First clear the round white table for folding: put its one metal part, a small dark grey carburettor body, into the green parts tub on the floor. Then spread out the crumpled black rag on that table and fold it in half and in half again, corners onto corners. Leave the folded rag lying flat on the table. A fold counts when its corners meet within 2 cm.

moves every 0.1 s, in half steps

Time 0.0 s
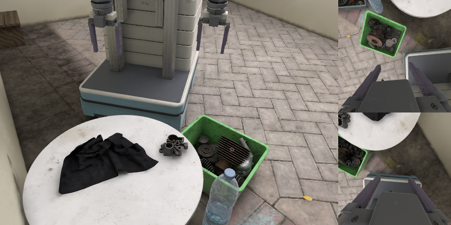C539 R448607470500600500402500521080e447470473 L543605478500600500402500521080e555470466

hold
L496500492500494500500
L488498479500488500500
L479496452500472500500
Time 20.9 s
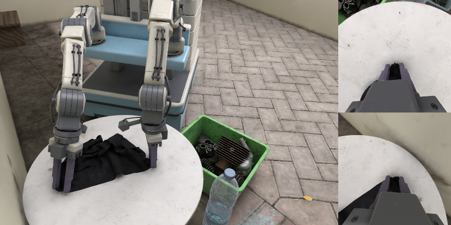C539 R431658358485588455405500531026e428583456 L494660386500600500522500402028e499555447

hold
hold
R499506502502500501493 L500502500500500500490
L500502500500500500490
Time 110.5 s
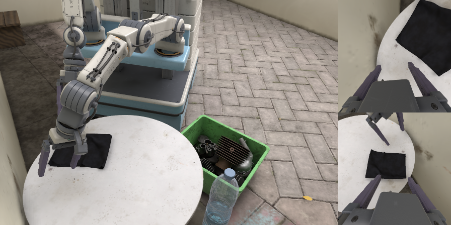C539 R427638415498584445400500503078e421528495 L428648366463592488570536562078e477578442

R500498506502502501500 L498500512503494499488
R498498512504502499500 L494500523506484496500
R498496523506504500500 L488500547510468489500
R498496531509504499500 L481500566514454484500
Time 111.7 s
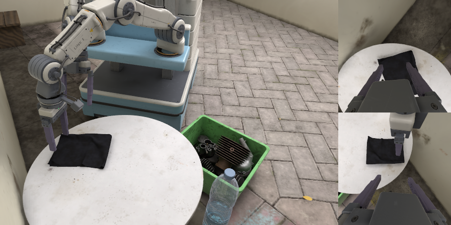C539 R426636430496591459401500511078e420523504 L419649397494600496514505599066e463562457

R500498525509504499500 L482526538508464490500
R499498515 L484528528507472492500
L487526514506482496500
L492524504503488497500
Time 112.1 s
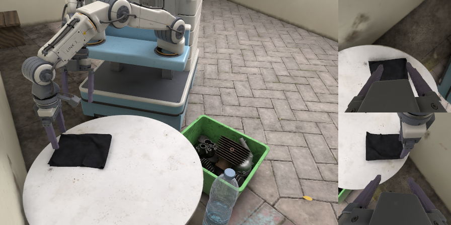C539 R426636433495593463401500512078e420523506 L416654402500600500496500600066e459565457

R499500502 L498520495
L500518489
L501514485
L501512485
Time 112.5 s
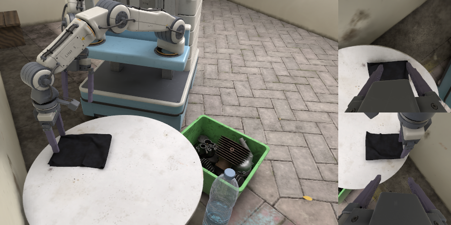C539 R426636433495593463401500513078e420523506 L416657401501600500493500600066e458569456

L502512488
L501512492500500500504
L501508492
L500506494500500500503
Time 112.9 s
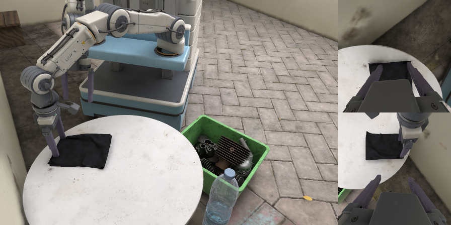C539 R426636433495593463401500513078e420523506 L416658399501600500493500600070e458572455

hold
L499502496
L499500496
L500500494499500502504
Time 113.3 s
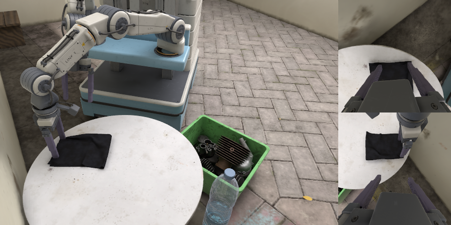C539 R426636433495593463401500512078e420523506 L416659399501600500493500600074e458573454

L500500494
hold
L499500496
hold
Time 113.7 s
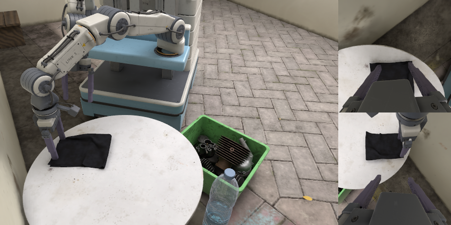C539 R426636433495593463401500512078e420523506 L416659398500600500493500600078e458573454

hold
L500498500
L500490500
L501482498
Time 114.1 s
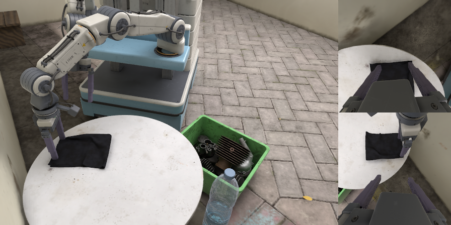C539 R426636433495593463401500513078e420523506 L416658398500600500493500600078e458573454

L505472491500502500500
L510466484498504499500
L521462471496508501500
L529460459494510500500
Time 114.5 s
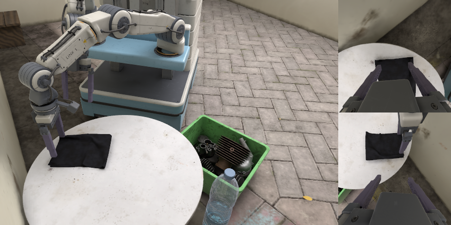C539 R426636433495593463401500512078e420523506 L418653395500600499496501600078e459572454

L537460449491512501500
L537464447491512501500
L532470456493510502500
L523478466496508501500
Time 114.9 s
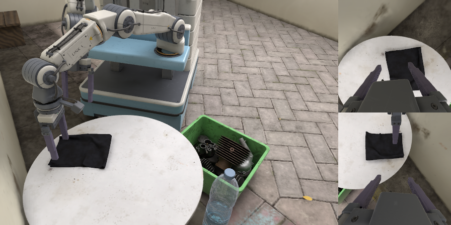C539 R426636433495593463401500513078e420523506 L423648388499600495502505600078e463571452

L513486481
L507494492498502499500
hold
L500500500
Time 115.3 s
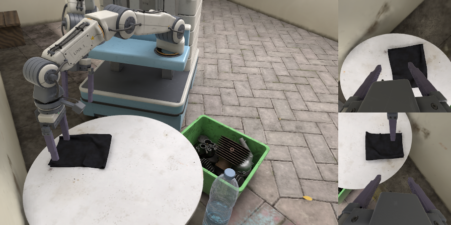C539 R426636433495593463401500513078e420523506 L425646385499600494504506600078e464571451

hold
hold
R499496504502500501500 L507488505500496500500
R496492511504500499500 L517472512502490501500
R490482522507502498500 L536446525502480501500
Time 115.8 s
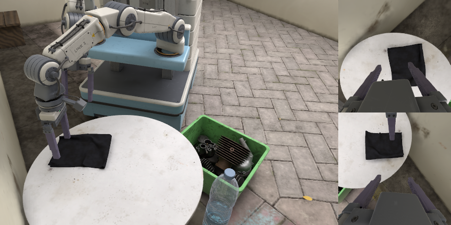C539 R425635434495593464401500512078e420522506 L426644386499600494501506600078e465569452

R487476531511504498500 L554428538504470501500
R484470539514506496500 L573420551504462501500
R485468543516506497500 L588424563504458501500
R484468545516506497500 L598434570504456499500
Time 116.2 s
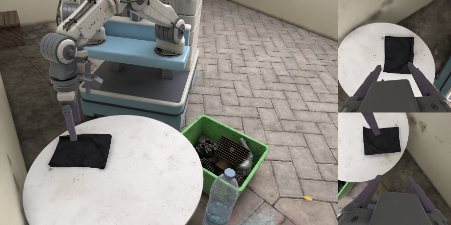C539 R423630440496596471401500516078e418520512 L438632394499600495480505598078e472551458

R484468547518506498500 L605442575506456500500
R484468545518506498500 L609448576506454500500
R484466545516506497500 L610450579506454500500
R483468543516506497500 L608452578506456500500
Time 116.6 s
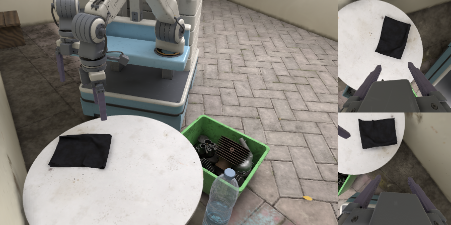C539 R420625448496598480402500519078e416519518 L455623407499600497456502590078e483535470

R484472539514504496500 L601456574507458498500
R488480528511504498500 L583464559505466498500
R493486519 L561474543504476499500
L536484525503486499500
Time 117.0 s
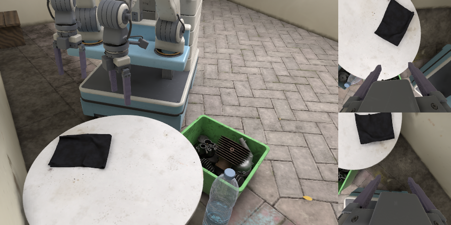C539 R418622452497599486402500521078e415518522 L468617416500600500440500580078e491527480

R499496504502500501500
hold
hold
hold
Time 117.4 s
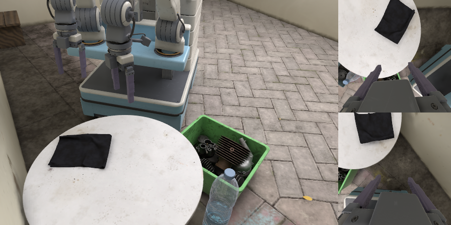C539 R418622453497599486402500521078e415518522 L470617417500600500439500579078e492526481

hold
hold
L500500500
hold
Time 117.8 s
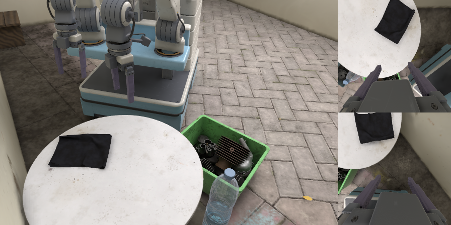C539 R418622453497599486402500521078e415518522 L470617417500600500439500579078e492526481

hold
hold
hold
hold
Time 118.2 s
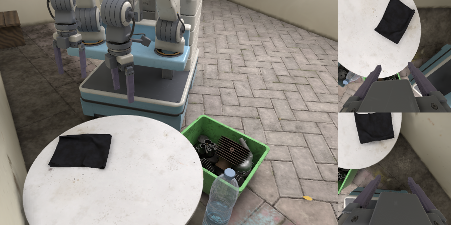C539 R418622453497599486402500521078e415518522 L470617417500600500439500579078e492526481

done
